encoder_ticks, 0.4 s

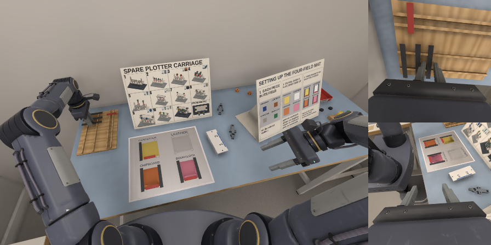R joints 14 7 -30 110 22 85 39, 294 -305 170, -1 73 -68, 100 0 -1, 65. L joints 24 58 7 42 -25 74 -95, 614 451 30, 0 0 -100, -99 -17 0, 20. Torso joints 515. Base. Head -3 50. Camera 50 -4 665, 64 -3 -77, -5 -100 0
2210,2123,1705,3299,2298,3015,2497,65,2320,2703,2124,2526,1759,2895,963,20,515,0,0,2048,2013,2616

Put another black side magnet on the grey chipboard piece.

2210,2123,1705,3299,2298,3015,2497,65,2321,2707,2124,2529,1758,2888,963,9,515,0,0,2048,2013,2616
